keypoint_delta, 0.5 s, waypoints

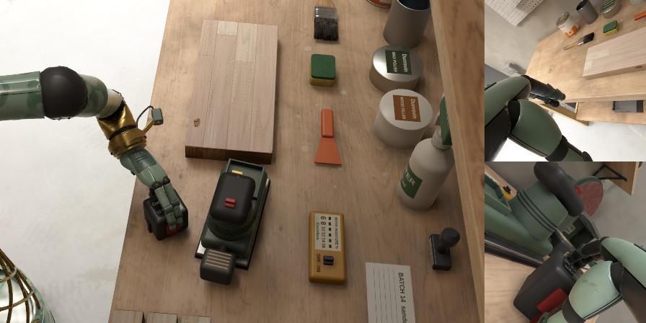R -73 954 579, 26 87 -43, 46 -50 -73, 78, tips 13 -7 104, 18 82 105, 3 85 105. L -292 692 847, 0 100 0, -75 0 -66, 81, tips 13 10 103, 18 -89 104, 3 -89 105. Camera 991, 5 81 58, 100 -6 0

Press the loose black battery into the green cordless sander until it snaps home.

R500500500512487482488513519t501521500i499491501m500489500 L500500501
